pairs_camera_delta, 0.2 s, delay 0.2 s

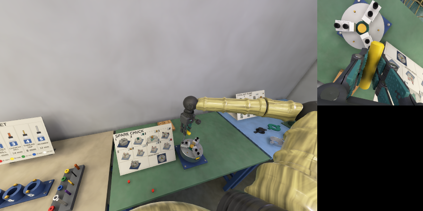R 187 178 752, 0 83 56, -83 31 -47, 20. Base. Camera 833, 0 -82 -57

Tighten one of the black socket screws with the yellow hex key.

position x=+0 y=+3 z=+2 rotation rx=+0.1 ry=+12.6 rz=+8.7 grip=-20 | base forward=+0 left=+0 turn_left=+0.0
